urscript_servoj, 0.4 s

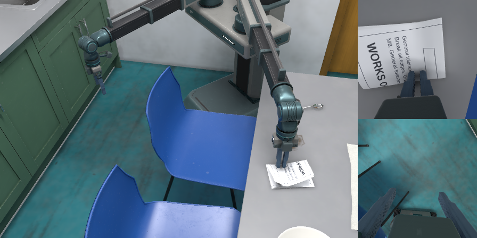R joints -15 179 210 0 -90 15, 813 31 742, 0 0 -100, 0 -100 0, 80. L joints 63 155 174 0 -82 -3, 404 847 744, 7 13 -99, 86 -51 0, 9. Torso joints 491. Camera 1038 1354 1756, -30 -64 -71, -87 49 -7
servoj([-0.2573, 0.179, 0.210, 0.0000, -1.5717, 0.2575]) # right
rq_move(0) # right
servoj([1.0913, 0.155, 0.174, 0.0076, -1.4239, -0.0515]) # left
rq_move(227) # left
set_torso([0.491])

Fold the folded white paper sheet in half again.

servoj([-0.2581, 0.180, 0.210, -0.0006, -1.5724, 0.2581]) # right
servoj([1.0912, 0.156, 0.175, 0.0085, -1.4318, -0.0514]) # left
rq_move(226) # left
